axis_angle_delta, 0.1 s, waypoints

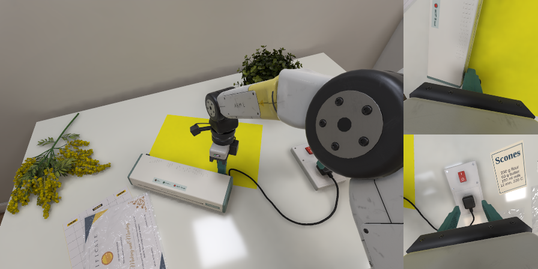R 596 -115 86, 0 1 -100, -2 -100 -1, 62. L 685 207 46, -16 10 -98, 82 -54 -19, 0. Camera 343 293 678, 63 -7 -77, -24 -96 -10

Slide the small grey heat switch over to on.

right position: -2.1 -1.9 6.8; rotation: -0.58 -0.70 0.42 0.2; gripper: 9.0
left position: -0.7 -0.9 0.1; rotation: -0.51 0.83 -0.23 0.1
